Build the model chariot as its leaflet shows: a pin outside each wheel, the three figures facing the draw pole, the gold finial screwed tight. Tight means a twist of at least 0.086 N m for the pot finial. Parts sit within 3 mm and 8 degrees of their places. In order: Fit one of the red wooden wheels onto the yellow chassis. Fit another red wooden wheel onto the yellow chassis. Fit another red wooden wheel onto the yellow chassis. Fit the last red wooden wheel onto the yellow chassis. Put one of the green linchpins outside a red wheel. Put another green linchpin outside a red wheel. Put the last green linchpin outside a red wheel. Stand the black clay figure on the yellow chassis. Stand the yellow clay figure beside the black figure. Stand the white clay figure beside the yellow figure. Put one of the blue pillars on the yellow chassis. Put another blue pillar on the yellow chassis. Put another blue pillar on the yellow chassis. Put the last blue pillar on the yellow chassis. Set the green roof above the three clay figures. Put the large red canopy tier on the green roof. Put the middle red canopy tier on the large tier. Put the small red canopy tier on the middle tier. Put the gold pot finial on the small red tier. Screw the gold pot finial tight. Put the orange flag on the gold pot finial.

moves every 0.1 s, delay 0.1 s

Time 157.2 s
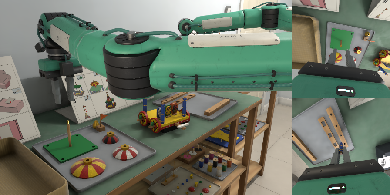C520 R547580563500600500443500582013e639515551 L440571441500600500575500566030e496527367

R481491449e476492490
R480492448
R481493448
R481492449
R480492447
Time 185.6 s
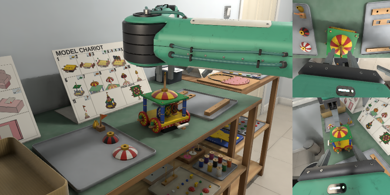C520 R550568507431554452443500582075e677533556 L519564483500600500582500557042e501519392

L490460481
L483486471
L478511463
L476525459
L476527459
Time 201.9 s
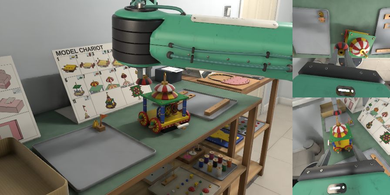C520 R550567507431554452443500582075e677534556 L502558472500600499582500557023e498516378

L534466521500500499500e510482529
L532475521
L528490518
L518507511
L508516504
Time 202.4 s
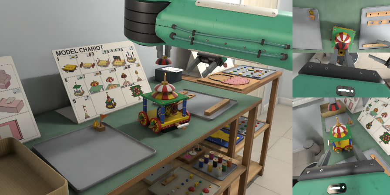C520 R550568507431554452443500582075e677533556 L518547483500600499582500557023e502508392

L502513499
hold
hold
hold
hold
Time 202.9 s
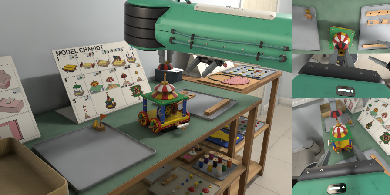C520 R550568507431554452443500582075e677533556 L519551483501600499582500557023e503511393

L500500498
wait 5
L500499498
hold
L500499498
hold
hold
L500503498
L500508498501500500500
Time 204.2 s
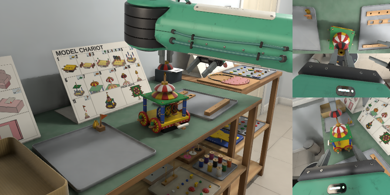C520 R550568507431554452443500582075e677533556 L519551483501600499582500557023e502511393

L500509498
L500506498
L500502498
hold
hold
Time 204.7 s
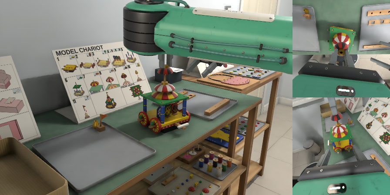C520 R550568507431554452443500582075e677533556 L519555483501600500582499557023e502513392

L500505499
L500511499
L501516498
L501516498
L500514498
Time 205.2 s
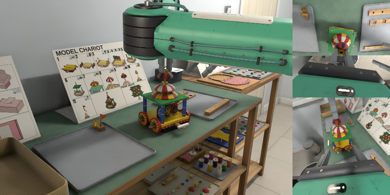C520 R550568507431554452443500582075e677533556 L519561483501600500582499557023e502516392

L500509499
L500505499
hold
hold
L501499498500500500519
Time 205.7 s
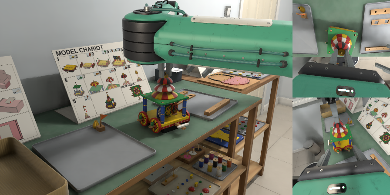C520 R550568507431554452443500582075e677533556 L519564483501600500582499557023e501518392

hold
hold
L500499499
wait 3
R489504490 L500487498e501492502
R478509481 L498474498e501486500
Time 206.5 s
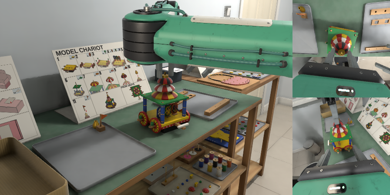C520 R550568507431554452443500582075e677533556 L519564483501600500582500557042e501518392

R467513472 L487468497e501483499
R462514469 L475474495500499500500
R467513473 L464494493500498500500
R476509480 L459515493500498500503
R488504489 L457528493
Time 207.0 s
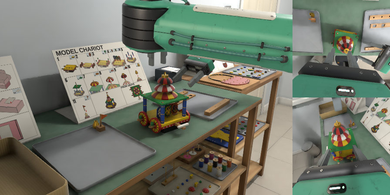C520 R534574495431555452443500582075e657536555 L509553482501600500582499558042e501512390

L457529493500498501494
R501498499 L457529492
L458528493500498501500
L457530493
L457530493500498501500e502513506
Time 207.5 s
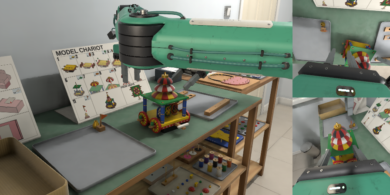C520 R530576492431554452443500582075e653536554 L486568479501600500580500560038e500520387

L458529493e503511509
L459528493500498501503e505512512
L463529494e506513517
L467531494501499501495
L477532496501499501500
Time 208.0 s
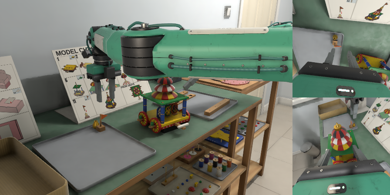C520 R530576492431554452443500582075e653536554 L464584477501600499578500563041e501526391

L485531497500499501500
L493527499
L498522499
L500512499
hold
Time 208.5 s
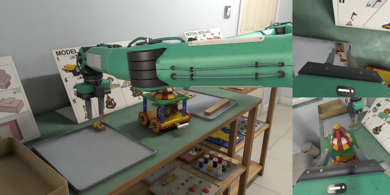C520 R530576492431555452443500582075e653536554 L456600476500600500577500564036e504534396

hold
hold
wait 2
L502498499
hold
hold
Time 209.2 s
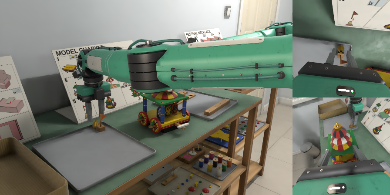C520 R530576492431555452443500582075e653536554 L456601476500600500577500564036e504535396

L501499499
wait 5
R496503496 L501508498
R491507493 L500517498
R490509492500499500500 L500520498
R492508494 L500515499
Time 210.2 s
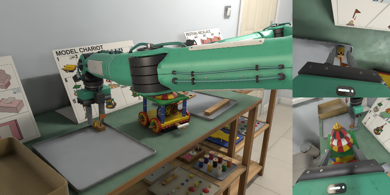C520 R528578491431554452443500582075e651537553 L456605476500600500577500564036e505537397

R496507496 L501507498
R500506498 L502501498500500500463
R501505499
R501505499 L501499499
R501506500
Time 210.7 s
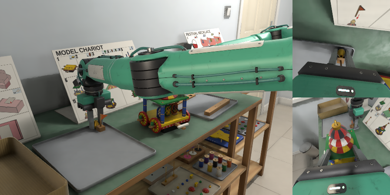C520 R526580490431554452443500582075e648540552 L456608476500600500577500564025e506539398

hold
hold
hold
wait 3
L501485499
L502470500500499500500
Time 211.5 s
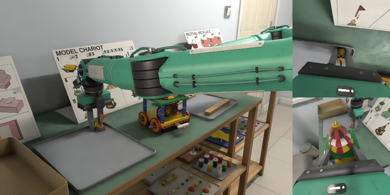C520 R526580490431553451443500582075e649540552 L456608476500600500577500564025e506539398

L505456500501496500500e493477495
L510452501500492500500
L517457501500487500500
L523469503500483499500
L524477503500481499500
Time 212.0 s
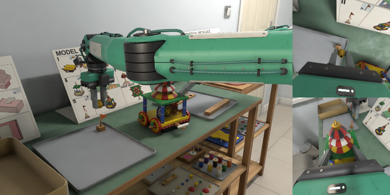C520 R526580490431553451443500582075e649540552 L462586477500600500564500577025e501528392

L524480503500481500500
L525482503500481500500
L525481503500481499500e499490498
L524481503500481499500
L524481503500481500500
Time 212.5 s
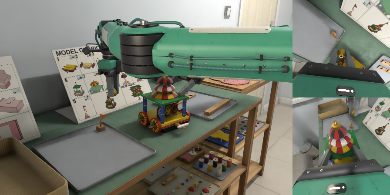C520 R526580490431553451443500582075e649540552 L474577478500600500537500593025e500524389

L525482503500481500500
L525481503501481499500
L525481503500481499500
L525481503500481500500
L525481504500481500500
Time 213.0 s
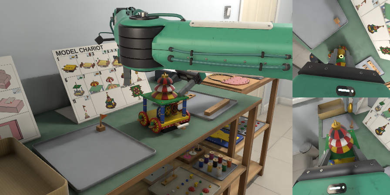C520 R526580490431553451443500582075e649540552 L487568479500600500503500600025e500520387

L524481503500481500500e502489504
Re496499499 L524481503500481499500
L525481503500481499500
L525481503500481500500
L525482503500481500500
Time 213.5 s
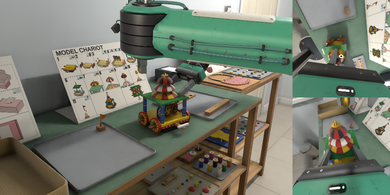C520 R526580490431553451443500582075e649539552 L500558481500600500469500595025e500514388

L524481503500481500500
L525481503500480499500
L525482502500481499500
L524484503500482500500
L521496503500483500500
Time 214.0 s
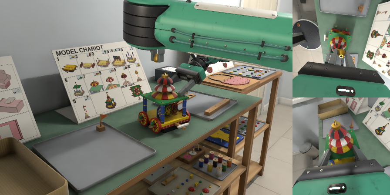C520 R526580490431553451443500582075e648540552 L514548483500600500435500576025e502509392

L519509502500485500500
L512520500500491499500
L504521500
L500514499500499500500
L500504499
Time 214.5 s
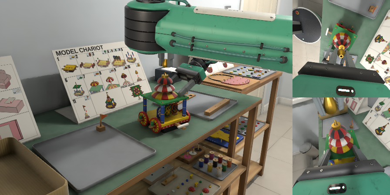C520 R526580490431553451443500582075e649540552 L519555484500600500425500566025e502513393

hold
hold
hold
hold
L500500499
L499500499
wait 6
L500504499
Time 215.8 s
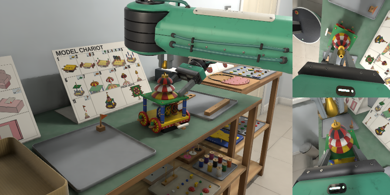C520 R526580490431553451443500582075e648540552 L519556484500600500425500566025e502513393

L500508499
L500509499
L500507499
L500504499
hold
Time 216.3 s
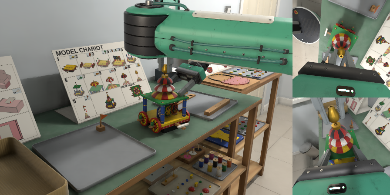C520 R526580490431553451443500582075e649540552 L519559484500600500425500566025e502515393

L500500499
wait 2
L500502499
L500504499
Le500498499
hold
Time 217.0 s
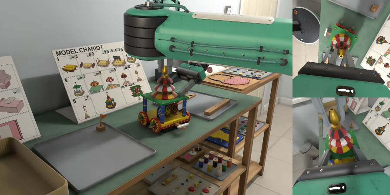C520 R526580490431553451443500582075e648540552 L519560484500600500425500566025e502516393

hold
hold
L501500499
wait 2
L500500499500523500500
L500501499500546500500
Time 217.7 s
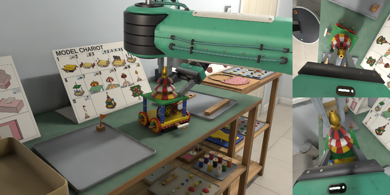C520 R526580490431553451443500582075e649539552 L519561484500600500427500568025e502515393

L500501499501556500500
L501501499501557500500e500503501
L500500499500557500500
L500500499500557500500
L500500499500556500500e500503500
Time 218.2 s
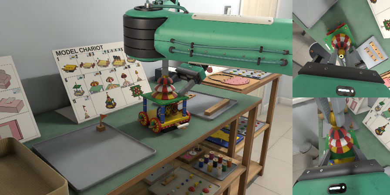C520 R526580490431553451443500582075e648539552 L519561483500600500519500598025e502516392

L500500499500557501500
L500501499500558501500
L500501499500557500500e501500502
L500501499500556500500
L500501499500556500500
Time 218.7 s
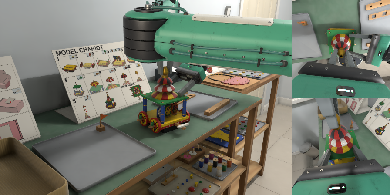C520 R526580490431553451443500582075e648540552 L519561483500600500594500534025e502517392

L500501499500557500500
L500501499500556501500e500502501
L500501499500557501500
L500501499500557500500
L500501499500556500500e501500502
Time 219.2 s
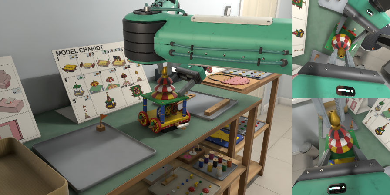C520 R526580490431553451443500582075e648539552 L518561483500600500577500436025e502518393

L500501500500557500500
L500501500500557500500
L500501500501557500500e500501501
L500501499501556500500
L500501499501556501500
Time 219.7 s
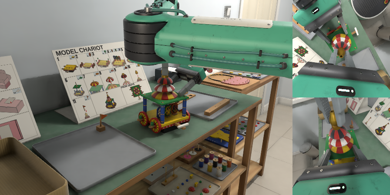C520 R526580490431553451443500582075e648540552 L518561484500600500484500401025e502518393

L501501499500557501500
L501501499500558500500e501500503
L501500499500556500500
L500500499500553500500
L500500499500534500500
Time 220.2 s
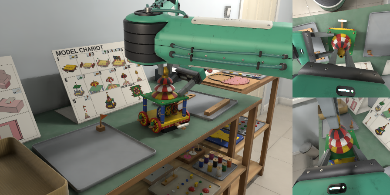C520 R526580490431553451443500582075e649540552 L519561484500600500407500463025e502518393

L500500499500513500500
hold
hold
L500500499500500500514
L500500499500500500511
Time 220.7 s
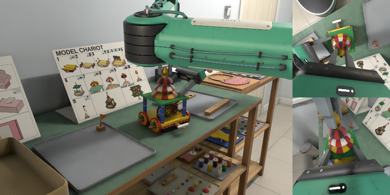C520 R526580490431553451443500582075e649540552 L519561484500600500402500482026e502519393

hold
hold
L501500499500496500500
L501500499500477500500
L500499499500456500500e500499500
L500499499500445500500
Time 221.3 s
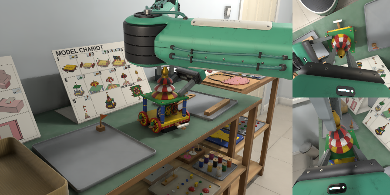C520 R526580490431553451443500582075e649540552 L519561484500600500405500470036e502519393

L500499499500443500500e501497501
L501500499500444500500
L500498500500444500500
L500498500500443499500e500499501
L500500499500443500500
